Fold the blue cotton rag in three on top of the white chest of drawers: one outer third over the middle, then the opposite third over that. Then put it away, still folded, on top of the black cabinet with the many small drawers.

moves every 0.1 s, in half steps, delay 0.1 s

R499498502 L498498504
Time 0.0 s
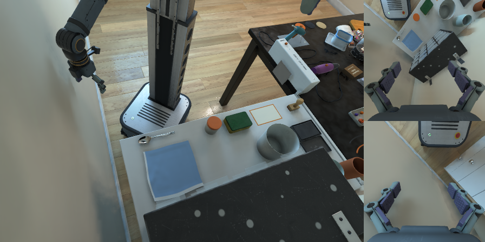C560 R425670379500600500591500458106e452575446 L548523293500600500591500458106e590463363

L500500504
L502506505500498500500
L505518509503496499500
L508534512504494500500
L511552516507490499500
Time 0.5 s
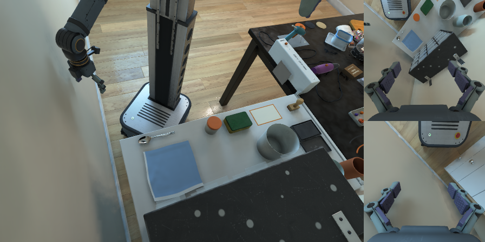C560 R425669379500600500591500458106e452575446 L548524293500600501591500459106e591465363

L510566517507488499500
L507578519508486497500
L501588522508484497500
L493594525508482497500
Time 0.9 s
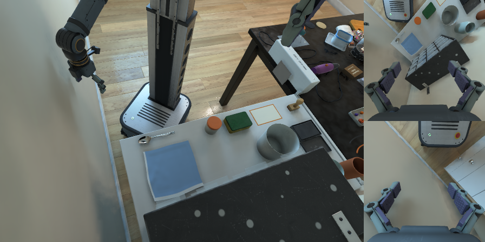C560 R425669379500600500591500458106e452575446 L550536296500600505594502465106e596478360

L482598529505480498500e515632487
Re500500500 L474598530503478497500e507644490
L462596531501476498500e496656494
L454586530500474500500
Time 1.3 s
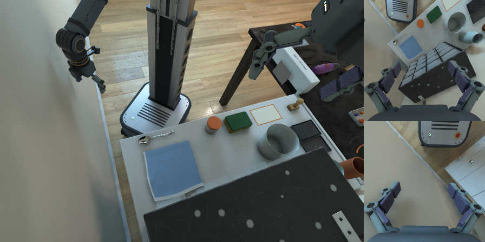C560 R425670380500600500591500458106e453576446 L548554300500600509597502477106e599500357

L445582530497474501500
L439570529497472503500
L437558529495472502500
L438546525496472505500
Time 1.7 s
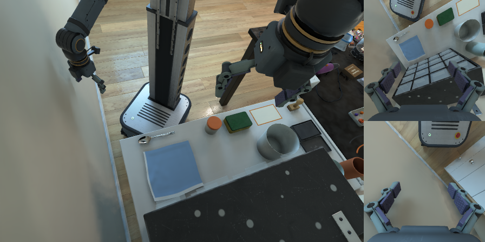C560 R425669379500600500591500458106e452575446 L539569304498600508600502494106e595525358

L442536522496476505500
L449526521496478505500
L457518518497482503500
L467510514499486502500
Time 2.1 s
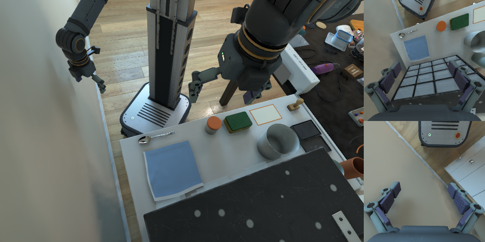C560 R425669379500600500591500458106e452575446 L528577308495600505599505510106e586543360

L478506510499490502500
hold
hold
hold
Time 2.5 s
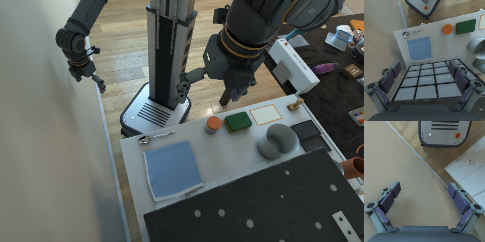C560 R425669379500600500591500458106e453575446 L524579309493600504598506517106e581549362

hold
hold
L500496504
L499496506
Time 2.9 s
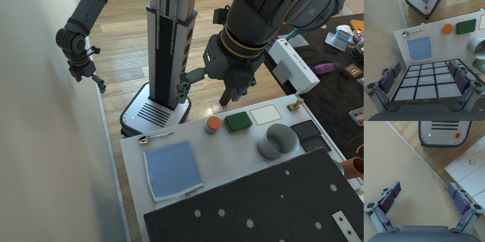C560 R425669379500600500591500458106e453575446 L524579309493600504598506517106e582549362

hold
hold
hold
R499500502
R499506502 L498502504
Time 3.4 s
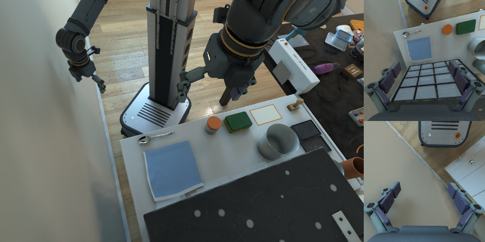C560 R425669379500600500591500458106e452575446 L524579310493600504598506517106e582549362

R499516502e498516499 L498514504e498518499
R499530502e500534500 L498530504e498534499
R499546502e500548500 L501546503e498548499
R499558502e497552497 L499556502e497556503
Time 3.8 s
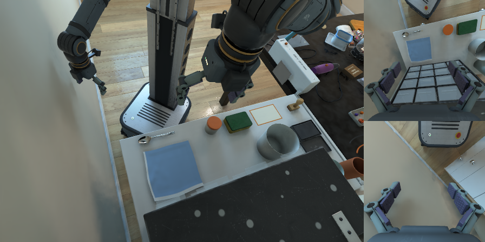C560 R425673379500600500591500458106e452577446 L524583310493600504598506517106e582551362

R499560502e495552496 L499558502e497556503
R499556502e497552497 L498556504e497556503
R499550502e498550499 L498550504e497552501
R499546502e500548500 L500544504e498550499
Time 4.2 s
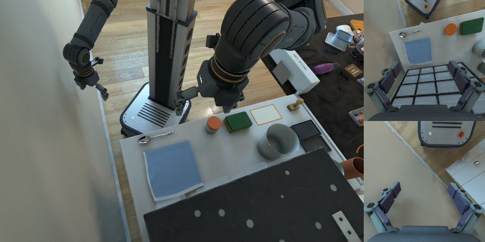C560 R425684379500600501591500458106e452586445 L524593310493600504598506517106e582561362

R499546502e500548500 L501544503e498548499
R499546502e500548500 L499544502e499548497
R499546502e500550500 L499546502e498550499
R499548502e500550500 L498546504e498552499
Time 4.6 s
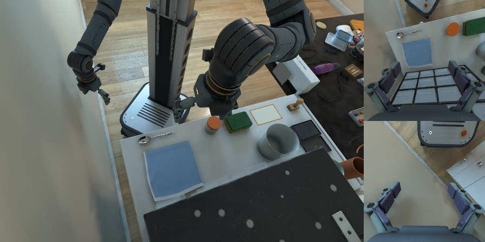C560 R425693379500600500591500458106e452595445 L524602310493600504598506517106e582570362

R499548502e500550500 L498546504e498552499
R501548503e500550500 L498546504e498550499
R499546502e500550500 L499546502e498550499
R499542502e502550501 L501542503e500548496
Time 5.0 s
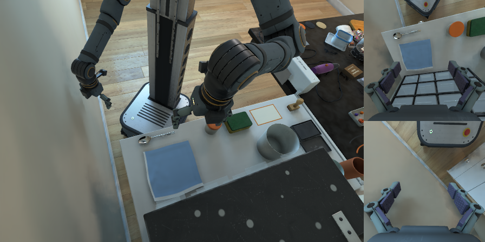C560 R425702379500600500591500458106e452604445 L524611310493600504598506517106e582579362

R499532502e505544504 L501530503e501540494
hold
hold
L498500504
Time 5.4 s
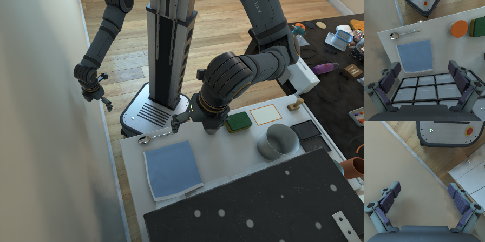C560 R425707379500600500591500458106e452612446 L524616310493600504598506517106e582586361

hold
hold
hold
L503512497500498500460
L505528494499496497460
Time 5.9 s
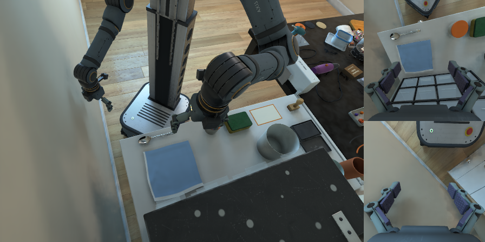C560 R425707379500600500591500458106e452612446 L524616310493600504598506517106e582586362

L509544489499494497460
L509552484497494497460
L511558481497492497460
L508564482496492494460
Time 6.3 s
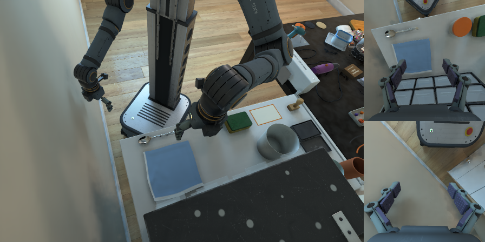C560 R425707379500600500591500458106e452612446 L525623308494600504598505520078e580590364

L509566480496490494500
L509566480496490494500
L509564480495490496500
L508560482497492497500
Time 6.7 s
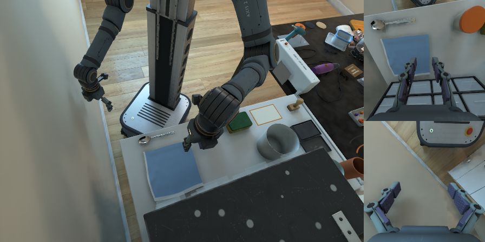C560 R425707380500600500591500458106e452612446 L527635303497600502597502525038e574596367

L507552484497494497500
L508542486497494497500
L506526492
hold
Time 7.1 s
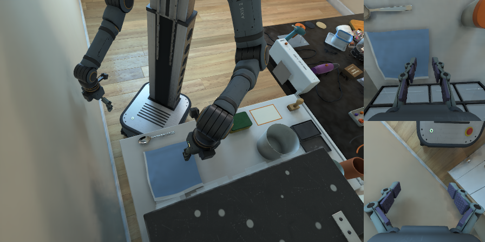C560 R425707380500600500591500458106e452612446 L529645300499600501596500530038e569600369

hold
hold
hold
L496502500
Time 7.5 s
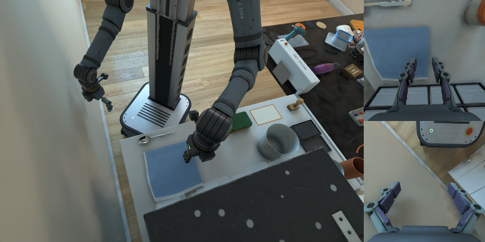C560 R425707380500600500591500458106e452612446 L529647299500600501595500530038e568601370

L494506499498500499500
L492508499
L492508499
L494510499
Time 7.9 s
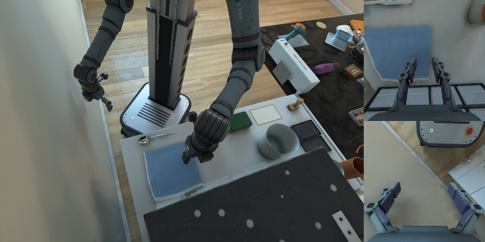C560 R425707379500600500591500458106e452612446 L528648299500600500595500531038e567602370

L494510499
L495510498
L495510498
L496510500
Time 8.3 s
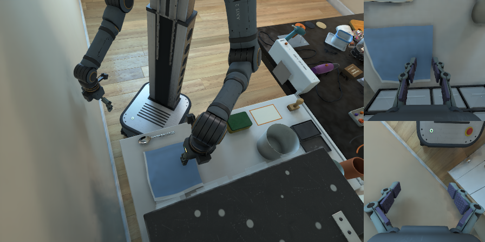C560 R425707379500600500591500458106e452612446 L527651298500600500595500530038e565603370

L497510501
L497510501498500499500
L499510502
L499508502
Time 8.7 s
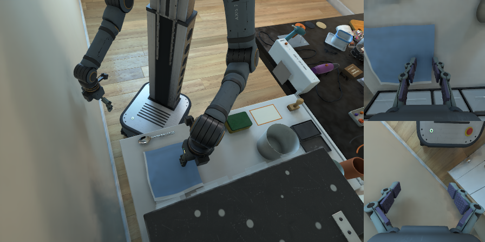C560 R425707380500600500591500458106e452612446 L527653298500600500595500530038e563604371

L499506502
L499506502
L497506501
L499506502
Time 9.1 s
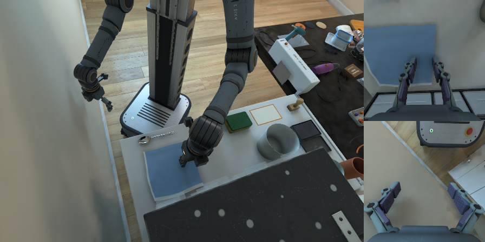C560 R425707380500600500591500458106e452612446 L527655298500600500595500530038e562604371

L499506502
L499498502
hold
hold
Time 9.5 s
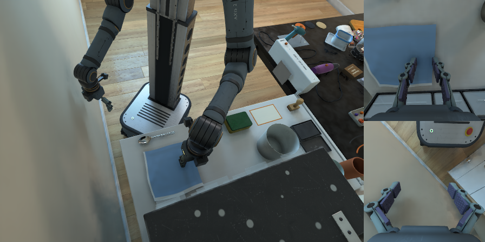C560 R425707380500600500591500458106e452612446 L526655298500600499595500530038e562604371

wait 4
L499500502
L499502502
hold
hold
L499502502
L499504502500498500495
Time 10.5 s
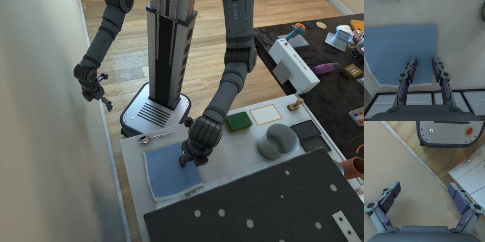C560 R425707380500600500591500458106e452612446 L526655298500600499595500530038e562604371

hold
hold
hold
L501502503500500500496
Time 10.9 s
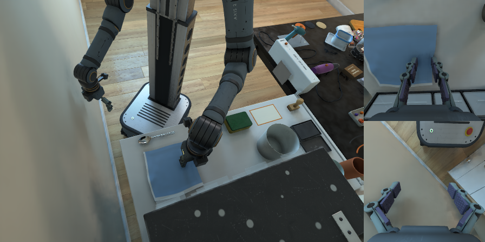C560 R425707380500600500591500458106e452612446 L526655298500600499595500531033e562604371

hold
L501504503
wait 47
L501502503501500498497
hold
L501504503
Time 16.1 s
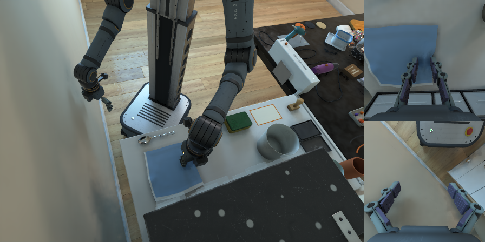C560 R425707380500600500591500458106e452612446 L526655298500600499595500531029e562605371

hold
hold
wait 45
L501504503500500500496
hold
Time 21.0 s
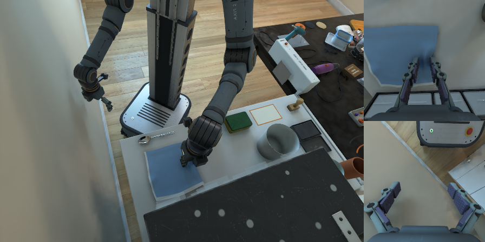C560 R425707380500600500591500458106e452612446 L526655298501600499595500531026e561605371

hold
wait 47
L501502503500500500496
hold
L501504503
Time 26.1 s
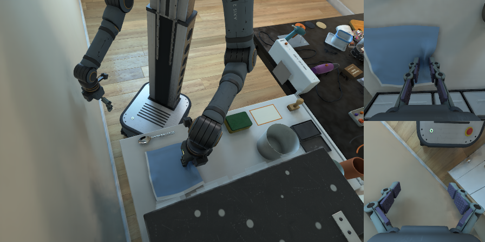C560 R425707380500600500591500458106e452612446 L526655298500600499595500531022e562604371

hold
hold
hold
hold
hold
hold
hold
hold
hold
hold
hold
hold
hold
hold
hold
hold
hold
hold
L501504503
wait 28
L501502503501500498497
hold
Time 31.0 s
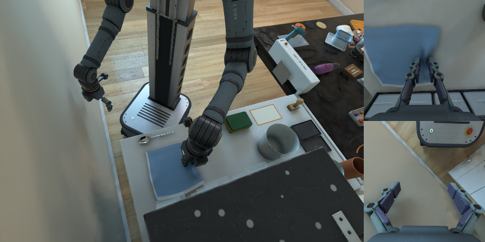C560 R425707380500600500591500458106e452612446 L526655298500600499595500531018e562604371

L501504503502500501496
hold
L501504503500500500496
hold
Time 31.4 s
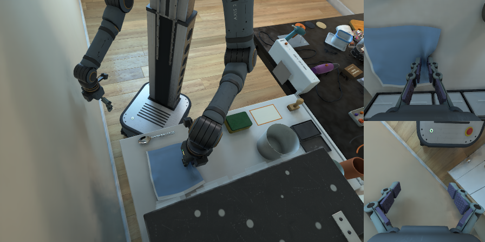C560 R425707380500600500591500458106e452612446 L526655298500600499595500531014e562604371

hold
hold
L501504503500500500497
hold
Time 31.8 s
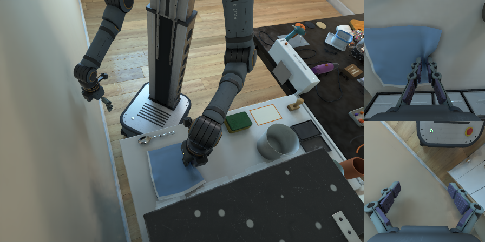C560 R425707380500600500591500458106e452612446 L526655298500600499595500531011e562604371

hold
hold
L501504503500500500497
L501502503500500500504
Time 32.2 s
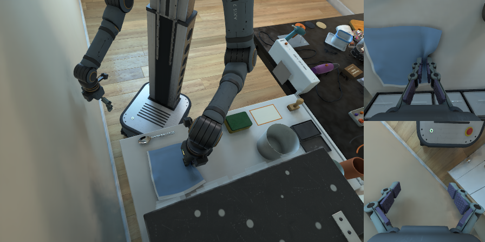C560 R425707380500600500591500458106e452612446 L526655298500600499595500531007e562604371

L501504503
hold
L501504503501500498490
hold
hold
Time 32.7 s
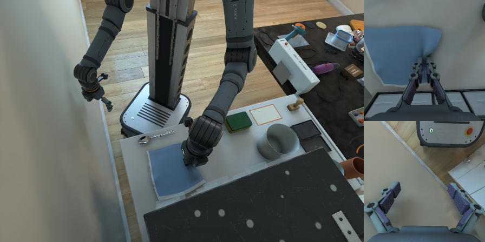C560 R425707380500600500591500458106e452612446 L526655298500600499595500531006e562604371

hold
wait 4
L501498503503500499500
L498490504505500494500
L495484502508500486500
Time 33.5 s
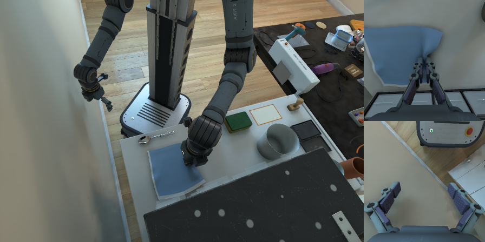C560 R425707380500600500591500458106e452612446 L526655298501600499595500531004e561604371

L491480500510500478500
L487476499509500469500
L484474497510500463500
L484480497509500465500
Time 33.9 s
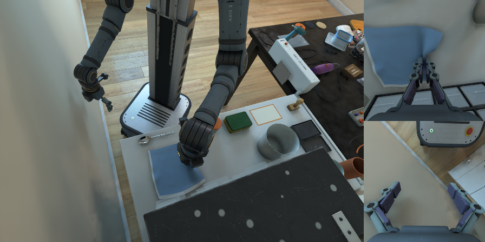C560 R425707379500600500591500458106e452612446 L525652297512599505594488531004e552606368

L487486499506500476500
L494494499503500488500
hold
L501498503
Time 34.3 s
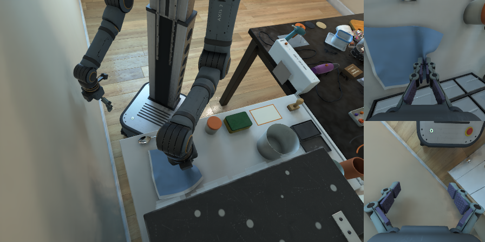C560 R425707379500600500591500458106e452612446 L523649297527596509591471530004e540607365

hold
hold
L499498502
hold
hold
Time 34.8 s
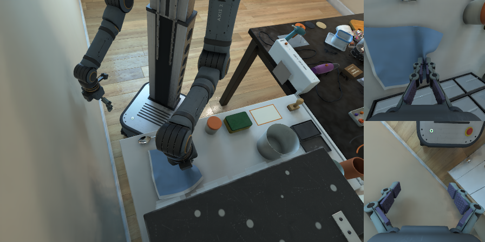C560 R425707380500600500591500458106e452612446 L523649297527596509591471530004e540607365

hold
hold
hold
hold
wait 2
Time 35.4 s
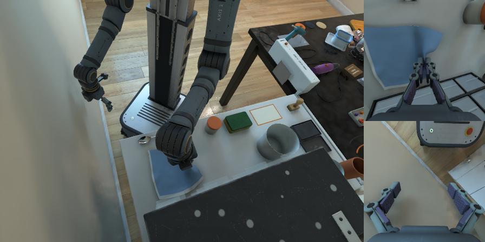C560 R425707380500600500591500458106e452612446 L523649297527596509591471530004e540607365

hold
hold
hold
hold
R499496502
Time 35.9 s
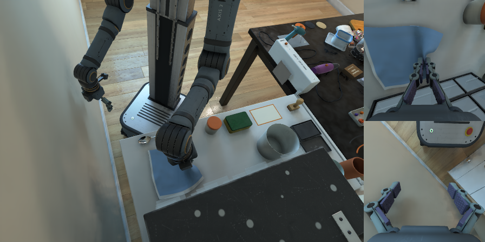C560 R425707380500600500591500458106e452612446 L523649297527596509591471530004e540607365

R499488502e498490499 L499500502e496490500
R499478502e499478497 Le495480502
R501468503e499468497 Le494470504
R501464503e499464497 Le495466506
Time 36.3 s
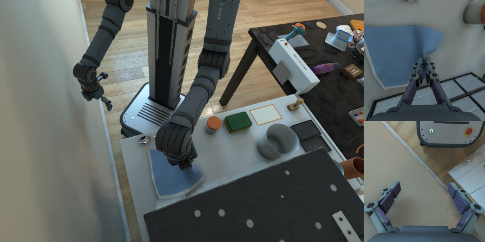C560 R425705380500600500591500458106e452610446 L523650296528596509591471530004e539606365

R501462503e499462497 L501498503e496464505
R500466500e497466497 Le496466505
R500474500 L501496503
R499484502e499486497 L499496502e497486501
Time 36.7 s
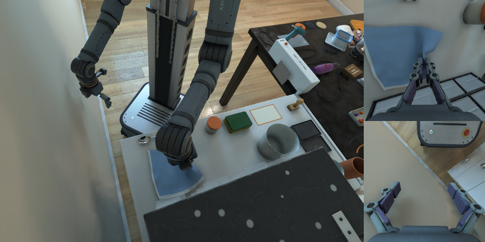C560 R425699380500600500591500458106e453604446 L523650297528596510591471530004e539600366

R499492502
hold
hold
hold
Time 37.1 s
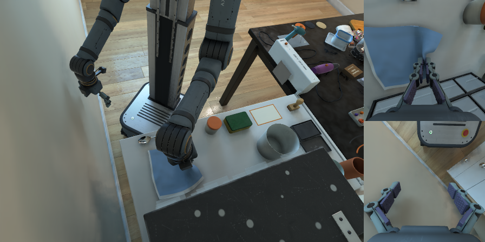C560 R425697380500600500591500458106e452602446 L523649297527596509591471530004e539598367

hold
hold
L496492500501500487500
L489486500503500475500
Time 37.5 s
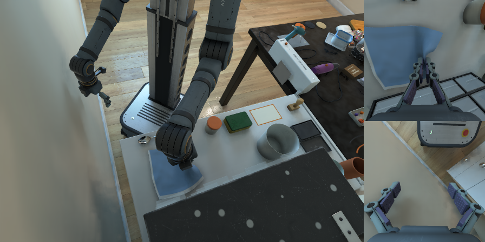C560 R425697380500600500591500458106e452602446 L523649297527596509591471530004e539598367

L480482495505500465500
L476484496505500460500
L476486496505500460500
L476488496505500460500
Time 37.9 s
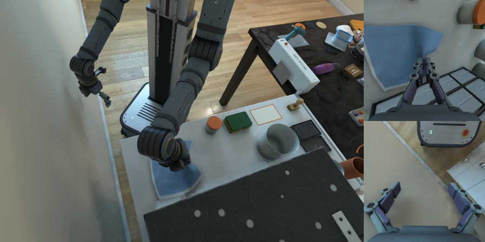C560 R425697380500600500591500458106e452602446 L521647296543589512585455529004e528596364

L476490496505498460500
L476494496505498460500
L478496495505498465500
L483498494506498472500
